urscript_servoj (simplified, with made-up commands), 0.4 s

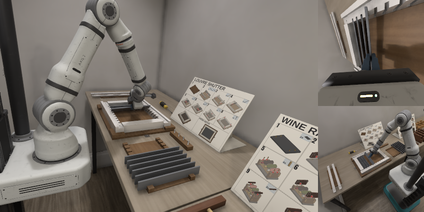R joints -20 23 129 80 42 -50, 438 297 70, 1 71 -71, 3 -71 -71, 5. Torso joints 429. Base. Camera 126 -706 445, 41 85 -32, 91 -41 9
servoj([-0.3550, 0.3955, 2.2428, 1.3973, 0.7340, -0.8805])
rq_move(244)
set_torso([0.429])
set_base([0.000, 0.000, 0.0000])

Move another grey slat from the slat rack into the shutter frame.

servoj([-0.3579, 0.4123, 2.2275, 1.3731, 0.7424, -0.8571])
rq_move(255)
set_base([0.000, 0.000, 0.0001])
